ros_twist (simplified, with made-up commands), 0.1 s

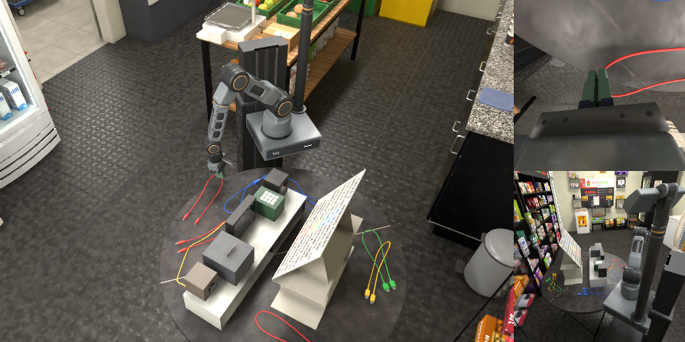R 158 -323 59, 11 12 -99, 75 -66 0, 3. Base. Camera 1545 -642 1535, -66 24 -72, 33 94 1

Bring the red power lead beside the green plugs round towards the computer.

twist: {linear: {x: -0.092, y: 0.086, z: -0.053}, angular: {x: 0.13, y: -0.11, z: 0.01}}
gripper: {position: 0.000}
cmd_vel: {linear: {x: 0.000, y: 0.000}, angular: {z: 0.00}}
